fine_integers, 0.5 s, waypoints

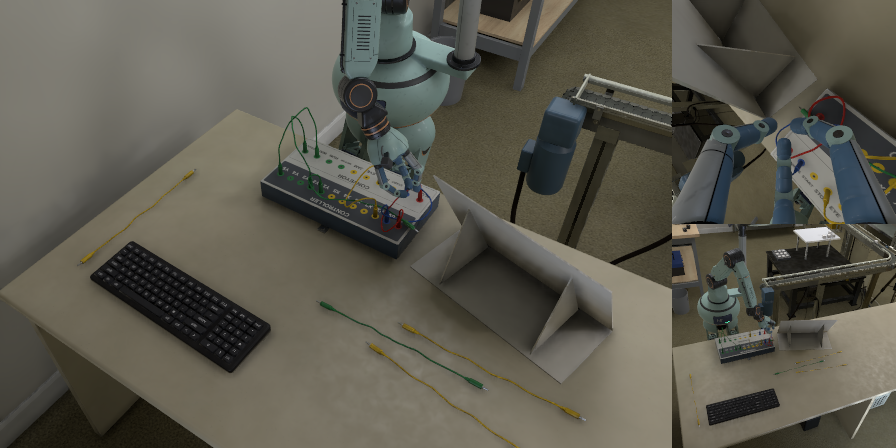R 366 300 180, -6 53 -84, 6 -84 -54, 19, tips 0 -18 147, 15 8 146, -15 9 147. Base. Camera 1336 759 1147, -58 -39 -71, -56 83 0
36601,29963,18042,-25736,-1028,476,1895,0,-1757,14659,1487,849,14633,-1530,896,14669,0,0,0

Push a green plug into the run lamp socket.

37066,29779,15609,-25787,-485,258,1878,0,-1792,14676,1518,857,14684,-1511,836,14706,-1,-4,-3
